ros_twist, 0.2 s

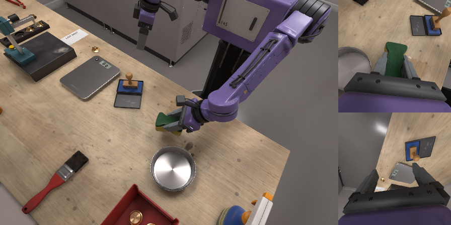R 496 -246 195, 14 -20 -97, 83 56 0, 94. L 678 31 87, 25 -60 -76, -92 -38 0, 40. Camera 959 185 647, -47 -27 -84, -59 81 7

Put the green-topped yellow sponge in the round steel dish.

right_twist: {linear: {x: 0.000, y: 0.000, z: 0.000}, angular: {x: 0.00, y: 0.00, z: 0.00}}
right_gripper: {position: 0.094}
left_twist: {linear: {x: 0.091, y: 0.076, z: 0.025}, angular: {x: -0.02, y: -0.04, z: 0.66}}
left_gripper: {position: 0.038}
